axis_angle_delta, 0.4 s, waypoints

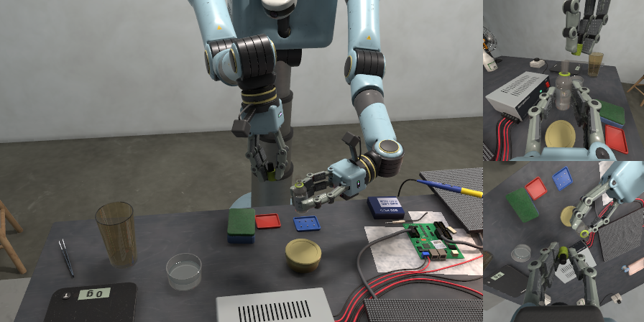R 662 -134 233, 16 15 -97, 45 86 21, 16. L 669 -73 166, 37 -92 -15, -93 -36 -8, 26. Camera 1334 -270 696, -84 9 -54, 11 99 0

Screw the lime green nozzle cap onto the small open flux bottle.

right position: 0.1 4.6 1.6; rotation: 0.00 0.54 0.84 11.7; gripper: 0.0
left position: -0.1 0.0 0.0; rotation: 0.57 -0.70 -0.43 0.1; gripper: 0.0
